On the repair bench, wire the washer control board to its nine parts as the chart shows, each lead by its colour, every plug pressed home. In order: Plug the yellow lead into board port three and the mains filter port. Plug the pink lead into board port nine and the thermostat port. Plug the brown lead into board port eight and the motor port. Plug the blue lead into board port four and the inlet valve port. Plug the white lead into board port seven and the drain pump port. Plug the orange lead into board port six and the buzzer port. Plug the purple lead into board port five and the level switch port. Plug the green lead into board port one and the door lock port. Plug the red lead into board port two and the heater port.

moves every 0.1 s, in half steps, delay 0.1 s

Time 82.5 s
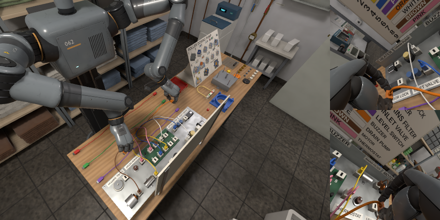C553 R467677323492598484554490416000t512535623i524558625m506545563r486543557e407568315 L520677398513598512409507540002t515467623i525441625m506455563r486458556e516570462

R598496487526502475500 L493496429473498523500t505483495i499516494
R599496489526502475500 L494498426473498523500t505481494i499518492
R599498489525502478500t509521493 L496498424473500521500t505479493i498520491
R599502489525504478500 L496500426473500521500t505480493
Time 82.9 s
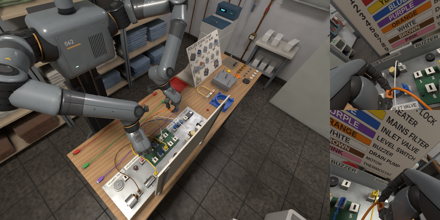C553 R489676322509600503551498414000t512535623i524558625m506545563r486543557e407573313 L518676381496600492408499538001t515466623i525441625m506455563r486458556e517572461

R596504487527504477500 L497502428472498523500
R593508488527502477500 L496510432473498523500
R583516489524502476500 L495520441475498522500
R560542492523504478500 L492544461475498520500
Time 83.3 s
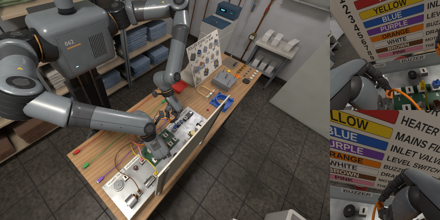C553 R511676320525594521550507413000t513535623i524558625m506545563r486543557e412582314 L517677365480594473408492538001t514466623i525442625m506455563r486458556e518577457

R537566499521504481500 L492566481476498518500
R518576503518502482500 L494574495483500513500
R505574503513502488500 L497568503488500510500
R499560502508502493500 L494550506
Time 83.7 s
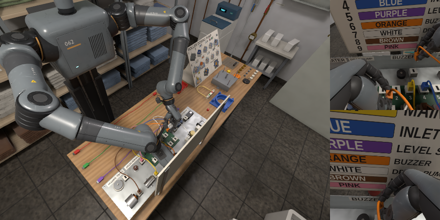C553 R519689319538586534549513414000t513535623i524558625m506545563r486543557e414596315 L515691360469586460409486540001t514466623i525442625m506455563r486458556e520588456

R497540503 L494534506496498501500e499526496
R497522503 L495520504t505483494i499517493e499516496
R497514503 L497510503t504489497i499511496
R498506501 L499504502t504491498i499509497
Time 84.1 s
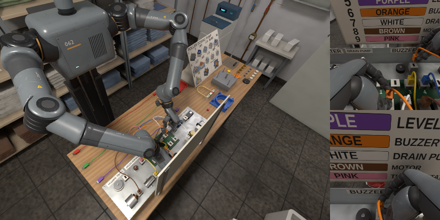C553 R519697320540584536549514414000t513535623i524558625m506545563r486543557e415603316 L514697361468584457409485539001t514466623i525441625m506455563r486458556e520595455

R498504501 L501502502
hold
hold
R501500502501510504500t509521492 L498508499501496502500
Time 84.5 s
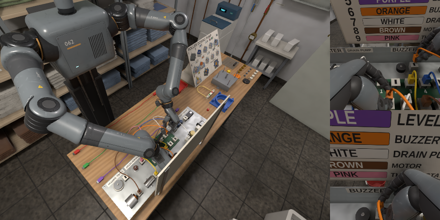C553 R519697320540584536549514414000t513535623i524558625m506545563r486543557e415604317 L514697361468585457409486539002t514467623i525441625m506455563r486458556e520595456

R501502504505518509500 L495514497502490506500
R501506504502514508500 L498514499
R501508502 L498512501
R499508498500500500500 L501510502
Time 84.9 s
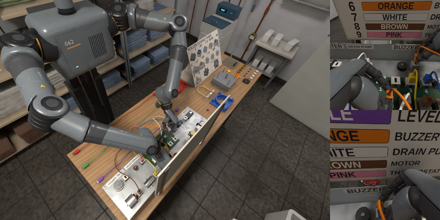C553 R519698321539586534540517410001t514534623i524558625m506545563r486543557e417604318 L514700360468584456408483535002t515467624i525441625m506455563r486458556e520597454

R499508498 L500510500
R500508500500500500500 L499512498500500500500t503488497i499512496
R500510500498500501500 L500514500502500499500t504486496i499514495
Lt504483495i499516494
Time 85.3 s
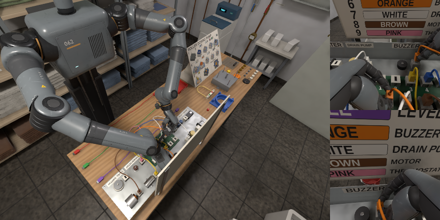C553 R519700320539586533540517410001t514534623i524558625m506545563r486543557e418605319 L514701360469585457408484535002t515467624i525442625m506455563r486458556e519599454

Lt504481494i499517493
R502508501501500502500 L500510500t504479493i498519492
Lt504478492i498520491
Lt505478492
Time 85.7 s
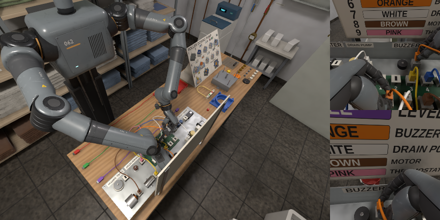C553 R519700320539586533540517410001t514534623i524558625m506545563r486543557e418605319 L513702360469585457408484535001t514466623i524442625m506455563r486458556e519599453

R500506500
R500506500499500502500t508524490i498476488 L501510502502500499500t506475490i498523489
R500508500492500509500t508527489i498474487 L501510502510496497500t506473489i498525488
R500512500484500515500i498473486 L502512499517492493500i498525487
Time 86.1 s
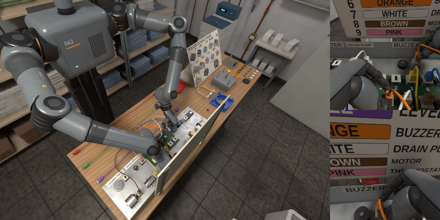C553 R519700320538587532540516410001t514534623i524558625m506545563r486543557e418605319 L513702361470586458407484534000t513466623i524442625m506455563r486458556e519599453

R499516502478498517500t506527489 L502516499519494488500t507473489
R499518502477496515500 L502518499521498485500
R501520502482500516500 L502520499519500486500
R502524499486502517500 L502524499517500487500
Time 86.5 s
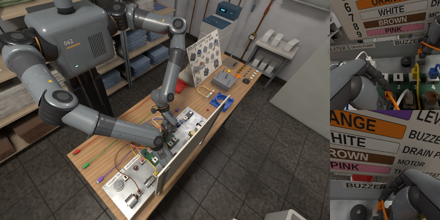C553 R519701321529594519540506409000t513534623i524557624m506545563r486543557e423604323 L513702361479593468405488529001t512467623i524444624m506455563r486458556e519597447

R499528498490502516500 L502526499514500490500
R499526498493502511500 L504526501511500495500
R499528498496500507500 L502528501
L503528503
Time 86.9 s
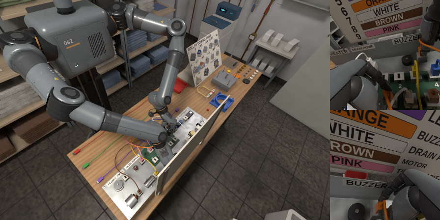C553 R519702320523597512538503408000t512534623i524557624m506545563r486543557e427604327 L514703360485596475404492528000t511467623i524444623m506455563r486458556e518598442

R499520498 L503520503
R498512499 L503512503
R498506499 L501502504
R500500500 L501496504
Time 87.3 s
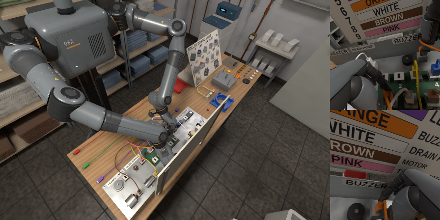C553 R519702320522597513538503408000t512534623i524557624m506545563r486543557e427604327 L514703360485596475404492528000t511466623i524444624m506455563r486458556e518598442

R498498501 L501496502
hold
hold
R494498502t507525490i498478489m500500501 Lt504485496i499512495
